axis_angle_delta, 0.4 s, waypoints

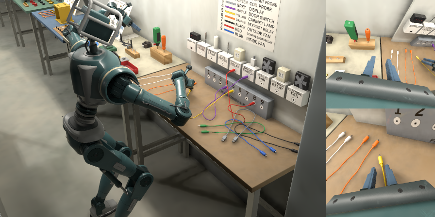R 549 -51 43, 58 41 -71, 58 -82 0, 25. L 468 388 303, 70 -14 -70, -20 -98 0, 30. Base. Camera -488 -1530 1021, 43 74 -53, 85 -52 -4

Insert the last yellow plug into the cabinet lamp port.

right position: 2.3 1.3 -1.3; rotation: -0.01 0.01 1.00 1.2; gripper: 2.5
left position: 0.0 0.0 0.0
base: 0.0 0.0 0.0
